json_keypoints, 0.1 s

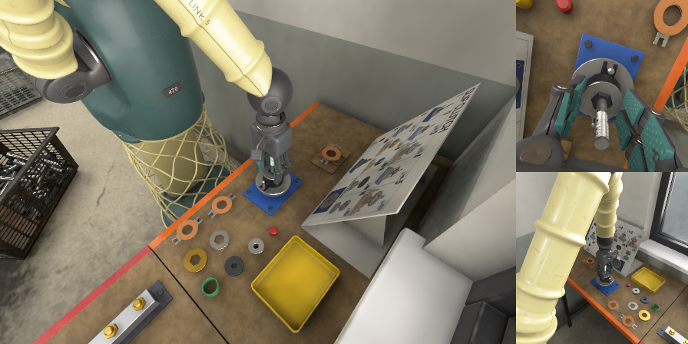R 600 22 96, 0 0 -100, -100 -3 0, 49. Base. Camera 874 -261 588, -47 40 -79, 71 70 -7
{"arm": {"points": [600.5, 22.3, 216.2, 635.0, 23.3, 96.1, 565.6, 21.3, 96.2]}, "base": [0.0, 0.0, 0.000]}

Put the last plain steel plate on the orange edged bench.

{"arm": {"points": [600.0, 22.8, 222.0, 631.9, 23.8, 101.9, 567.6, 21.8, 102.1]}}
